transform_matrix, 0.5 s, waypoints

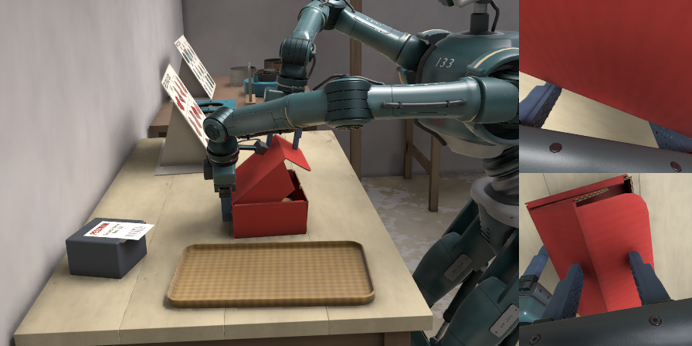R 452 -62 166, 18 0 -98, -98 0 -18, 50. L 589 -9 47, 0 -34 -94, 1 94 -34, 90. Base. Camera 579 1367 538, -5 -95 -30, -100 6 -4
right matrix: 0.001 -0.984 0.179 0.452 -1.000 -0.002 -0.002 -0.062 0.002 -0.179 -0.984 0.166; gripper: 0.050
left matrix: -1.000 0.006 0.000 0.589 0.005 0.940 -0.341 -0.009 -0.002 -0.341 -0.940 0.047; gripper: 0.090
base: 0.000 0.000 0.000

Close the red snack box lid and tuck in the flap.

right matrix: 0.002 -0.941 0.340 0.458 -1.000 -0.003 -0.002 -0.062 0.003 -0.340 -0.941 0.142
left matrix: -1.000 0.006 -0.001 0.589 0.006 0.940 -0.341 -0.009 -0.001 -0.341 -0.940 0.047
